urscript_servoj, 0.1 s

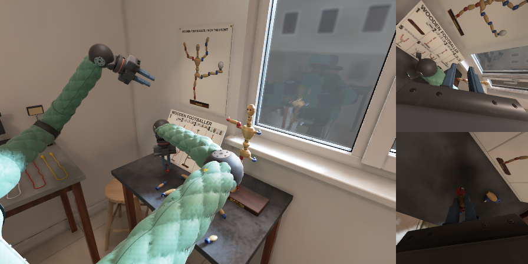R joints 94 -7 -97 72 -84 96 -159, 738 303 54, -5 -20 -98, 85 -53 6, 13. L joints 77 63 -31 120 74 -83 87, 712 367 487, 82 -28 -50, 22 -65 72, 27. Torso joints 470. Camera 216 -413 630, 66 64 -39, 70 -72 2
servoj([1.6413, -0.1184, -1.6894, 1.2577, -1.4628, 1.6678, -2.7808]) # right
rq_move(226) # right
servoj([1.3376, 1.1044, -0.5486, 2.0965, 1.2942, -1.4406, 1.5187]) # left
rq_move(191) # left
set_torso([0.470])

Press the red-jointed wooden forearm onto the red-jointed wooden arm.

servoj([1.6984, -0.0644, -1.6921, 1.3536, -1.5382, 1.6162, -2.7076]) # right
rq_move(254) # right
